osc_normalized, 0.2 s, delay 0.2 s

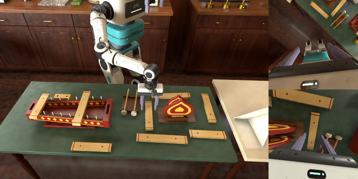R 588 -357 77, 0 0 -100, -74 -67 0, 65. L 305 -5 481, 0 0 -100, 0 -100 0, 128. Base. Camera 1018 -932 871, -51 53 -68, 72 69 0

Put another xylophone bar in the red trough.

[0.007, 0.021, -0.151, 0.000, 0.000, 0.000, 0.03, 0.000, 0.000, 0.000, 0.000, 0.000, 0.000, -1.00, 0.000, 0.000, 0.000]
